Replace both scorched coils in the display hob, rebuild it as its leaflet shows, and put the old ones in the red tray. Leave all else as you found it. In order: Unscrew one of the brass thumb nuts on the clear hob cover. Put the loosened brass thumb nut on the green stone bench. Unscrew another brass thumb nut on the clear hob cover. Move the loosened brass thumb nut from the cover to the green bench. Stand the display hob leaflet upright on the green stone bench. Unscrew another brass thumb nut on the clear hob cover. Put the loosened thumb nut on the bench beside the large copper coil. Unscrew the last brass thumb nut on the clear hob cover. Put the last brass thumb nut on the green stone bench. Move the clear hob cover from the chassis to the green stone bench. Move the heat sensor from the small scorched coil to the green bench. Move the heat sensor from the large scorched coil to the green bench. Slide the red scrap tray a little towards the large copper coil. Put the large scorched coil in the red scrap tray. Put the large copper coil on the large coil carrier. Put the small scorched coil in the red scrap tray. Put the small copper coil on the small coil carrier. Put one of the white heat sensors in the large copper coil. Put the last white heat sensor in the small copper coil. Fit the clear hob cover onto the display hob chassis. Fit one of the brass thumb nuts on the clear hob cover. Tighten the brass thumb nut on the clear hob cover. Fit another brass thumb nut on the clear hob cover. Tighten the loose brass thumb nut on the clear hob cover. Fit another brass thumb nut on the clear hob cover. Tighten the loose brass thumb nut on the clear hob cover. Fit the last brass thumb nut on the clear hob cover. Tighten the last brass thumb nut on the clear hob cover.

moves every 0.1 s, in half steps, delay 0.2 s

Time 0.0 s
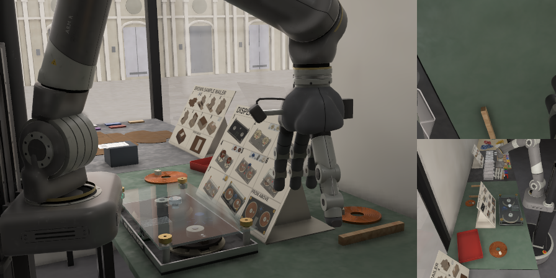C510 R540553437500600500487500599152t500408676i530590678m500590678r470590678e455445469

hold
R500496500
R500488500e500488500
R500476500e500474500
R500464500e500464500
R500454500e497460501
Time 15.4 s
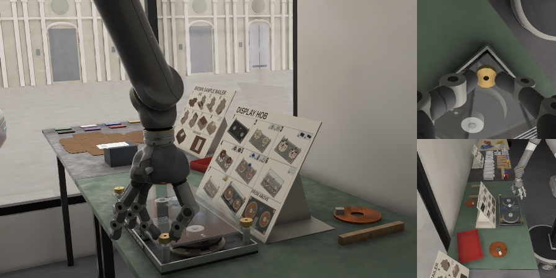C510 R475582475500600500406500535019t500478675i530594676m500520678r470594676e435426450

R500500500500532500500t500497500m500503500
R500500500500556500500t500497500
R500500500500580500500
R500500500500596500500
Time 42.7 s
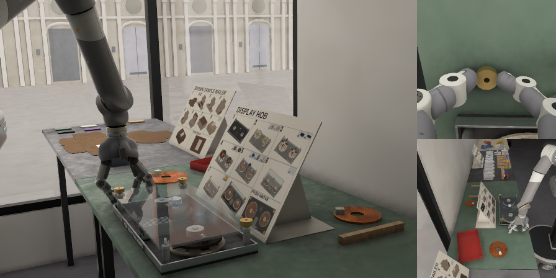C510 R432597585500600500593500538022t500477676i530595676m500522678r470595676e409442542

Rt500496500m500503500
Rt500494500i500511494m500505500r500511494
Ri500519490m500504500r500519490
Ri500522486r500520488
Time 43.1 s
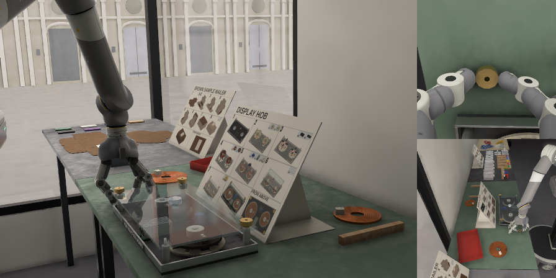C510 R432597585500600500593500538029t500473676i530595676m500525678r470595676e409442542

Ri500515489r500515490
Ri500505496r500510492
R500488500i500506495r500510491
R500470500r500505496
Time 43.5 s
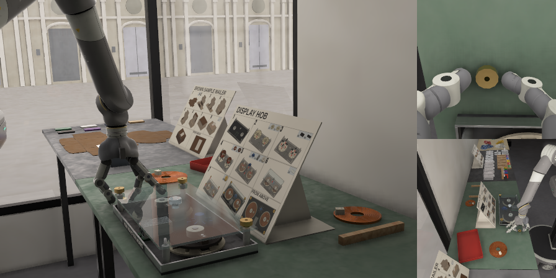C510 R432597585500600500593500538036t500469676i530615665m500528678r470616665e409442542

R504446495500506500500i500505496r500505496
R510430485500516500500i500505496
R530434466500546500500i500505496
R553454441499580502500i500505496
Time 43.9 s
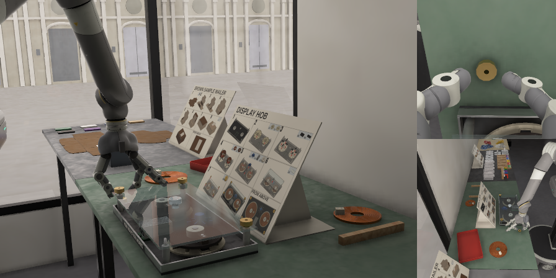C510 R433589585500600501594500535036t500469676i530619662m500528678r470622659e407434537

R568472429499598502500
R571484423499604502500
R570486425500606500500
R571486423498604499500
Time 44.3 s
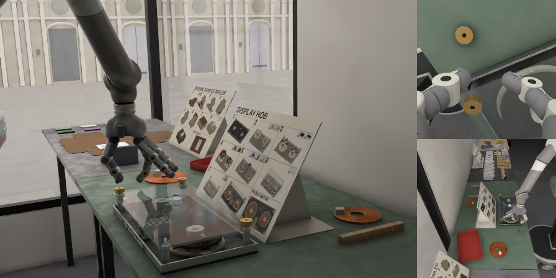C510 R445579572500600501596500473036t500469676i530624658m500528678r470623659e407428531

R570486425498604499500
R570488425500604500500
R571486423500604500500
R571486423500602500500
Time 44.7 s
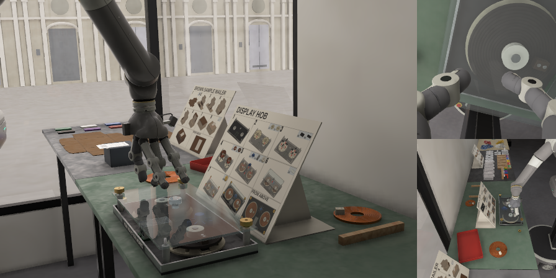C510 R461576555500600501546500411036t500469676i530625657m500529678r470623659e409427529

R570486425498602499500
R568488424497604501500
R569488427500604500500
R571488423500602500500
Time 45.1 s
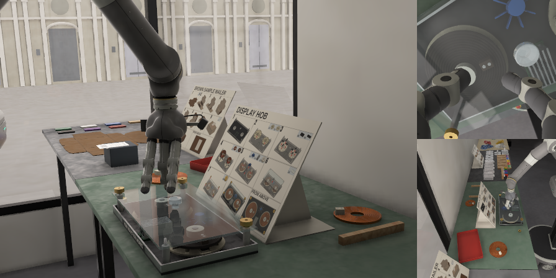C510 R476573538500600500467500406036t500469676i530625657m500529678r470623659e412430530

R571486423498602499500
R570486425498604499500
R570486425500604500500
R571486423500604500500
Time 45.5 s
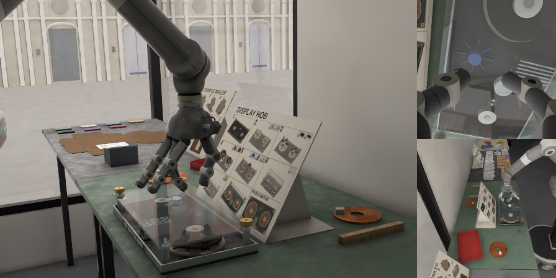C510 R494570519500600500405500469036t500469676i530625657m500529678r470623659e419438532

R571488423498602499500
R567488426498600499500
R553494441501582498500
R536504458501554498500e529554510
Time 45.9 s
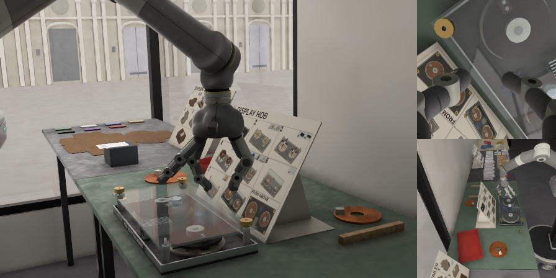C510 R507567504500600500407500538036t500469676i530625657m500529678r470623659e429450534

R526510470500540500500e519568525
R521514479498532499500e514580531
R515522487499520497500e510570525
R508526493501508498500e506548514
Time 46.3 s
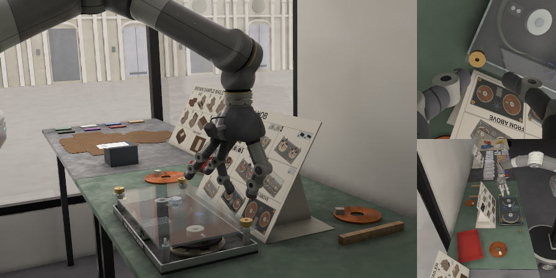C510 R515568495499600500432499573036t500469676i530625657m500529678r470623659e434464537

R502516496500502500500
hold
hold
R497516501e498520508
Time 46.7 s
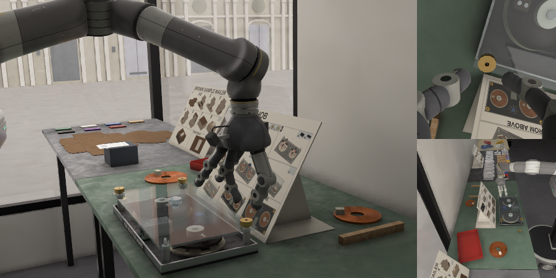C510 R517572494500600500437500578036t500469676i530625657m500529678r470623659e436471539

R497532501e499546515
R499538502e501544512
R500534500
R499528497501500498500
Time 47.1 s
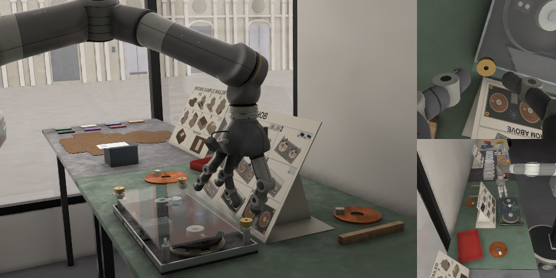C510 R517577494500600500437500578036t500469676i530625657m500529678r470623659e436478541

R501522498
R500514500
hold
hold
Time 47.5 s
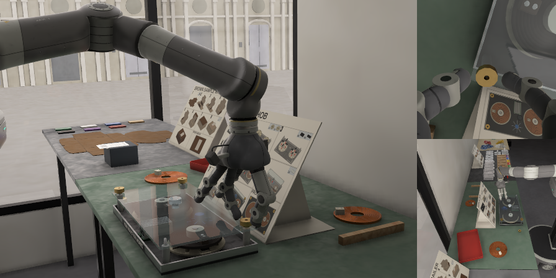C510 R517582494500600500437500578036t500469676i530625657m500529678r470623659e436481541

hold
Rt500505500m500495500
R500498500
Rt500505500m500495500
Rt500505500m500495500
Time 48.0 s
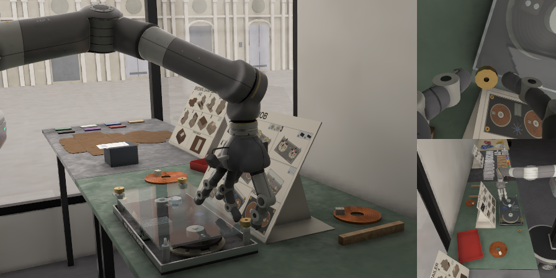C510 R517583494500600500437500578032t500471676i530625657m500526678r470623659e436480541

Rt500502499m500498499r500502498
Rt500505499i500497502m500493498r500500499
Rt500508497i500493506m500487495r500496503
Rt500510497i500493506m500484495r500493505
